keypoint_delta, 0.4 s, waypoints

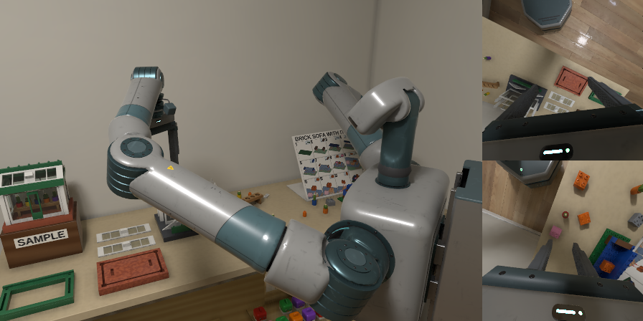R 582 673 1341, 0 100 0, -61 0 79, 51. L -247 397 983, 0 100 0, -56 0 -83, 128. Base. Camera 1561, -1 35 94, 100 2 0

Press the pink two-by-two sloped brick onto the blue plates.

R502532467477500489524500513 L500500500500501500500500500 B500500500
